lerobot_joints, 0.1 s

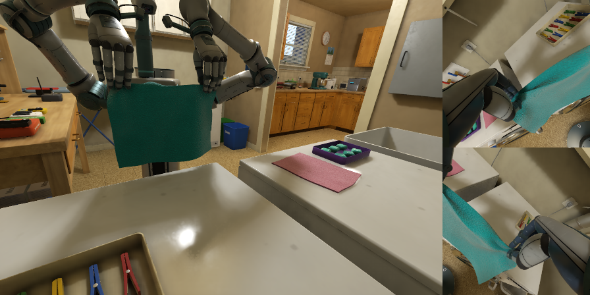R joints 150 20 68 92 107 81 -171, 447 60 248, -11 -7 -99, 84 53 -13, 0, tips 17 35 123, 22 52 120, 4 47 122, -12 48 120, -28 50 106. L joints 165 68 68 125 -11 -147 138, 342 239 244, -13 -5 -99, -86 -49 14, 3, tips 16 -46 118, 19 -65 122, 5 -63 123, -13 -58 120, -28 -60 108. Torso joints 664. Camera 936 249 284, -93 8 -35, 6 100 5
{"right_j1.pos": 150.3, "right_j2.pos": 20.2, "right_j3.pos": 68.2, "right_j4.pos": 92.0, "right_j5.pos": 106.7, "right_j6.pos": 81.0, "right_j7.pos": -170.7, "right_grip.pos": 0, "right_thumb_x.pos": 17.0, "right_thumb_y.pos": 35.5, "right_thumb_z.pos": 122.8, "right_index_x.pos": 22.2, "right_index_y.pos": 52.2, "right_index_z.pos": 120.4, "right_middle_x.pos": 4.4, "right_middle_y.pos": 47.5, "right_middle_z.pos": 122.5, "right_ring_x.pos": -12.4, "right_ring_y.pos": 47.6, "right_ring_z.pos": 119.8, "right_little_x.pos": -27.6, "right_little_y.pos": 49.8, "right_little_z.pos": 106.0, "left_j1.pos": 165.3, "left_j2.pos": 68.5, "left_j3.pos": 67.6, "left_j4.pos": 124.7, "left_j5.pos": -10.8, "left_j6.pos": -147.4, "left_j7.pos": 138.3, "left_grip.pos": 3, "left_thumb_x.pos": 16.1, "left_thumb_y.pos": -45.6, "left_thumb_z.pos": 117.8, "left_index_x.pos": 19.0, "left_index_y.pos": -64.6, "left_index_z.pos": 122.2, "left_middle_x.pos": 5.0, "left_middle_y.pos": -62.7, "left_middle_z.pos": 123.4, "left_ring_x.pos": -12.6, "left_ring_y.pos": -58.5, "left_ring_z.pos": 119.9, "left_little_x.pos": -27.6, "left_little_y.pos": -59.8, "left_little_z.pos": 107.8, "t1.pos": 664.4}

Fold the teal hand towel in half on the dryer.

{"right_j1.pos": 150.3, "right_j2.pos": 20.2, "right_j3.pos": 68.2, "right_j4.pos": 91.9, "right_j5.pos": 106.8, "right_j6.pos": 81.2, "right_j7.pos": -170.9, "right_grip.pos": 0, "right_thumb_x.pos": 22.0, "right_thumb_y.pos": 78.6, "right_thumb_z.pos": 95.7, "right_index_x.pos": 18.1, "right_index_y.pos": 27.8, "right_index_z.pos": 108.2, "right_middle_x.pos": 5.2, "right_middle_y.pos": 35.6, "right_middle_z.pos": 115.5, "right_ring_x.pos": -12.4, "right_ring_y.pos": 47.6, "right_ring_z.pos": 119.8, "right_little_x.pos": -27.6, "right_little_y.pos": 49.7, "right_little_z.pos": 106.0, "left_j1.pos": 165.5, "left_j2.pos": 68.3, "left_j3.pos": 67.4, "left_j4.pos": 124.5, "left_j5.pos": -10.4, "left_j6.pos": -147.5, "left_j7.pos": 138.5, "left_grip.pos": 0, "left_thumb_x.pos": 20.2, "left_thumb_y.pos": -72.5, "left_thumb_z.pos": 100.6, "left_index_x.pos": 19.8, "left_index_y.pos": -44.0, "left_index_z.pos": 115.4, "left_middle_x.pos": 5.1, "left_middle_y.pos": -47.8, "left_middle_z.pos": 117.2, "left_ring_x.pos": -12.5, "left_ring_y.pos": -57.6, "left_ring_z.pos": 119.6, "left_little_x.pos": -27.6, "left_little_y.pos": -59.7, "left_little_z.pos": 107.9, "t1.pos": 664.4}
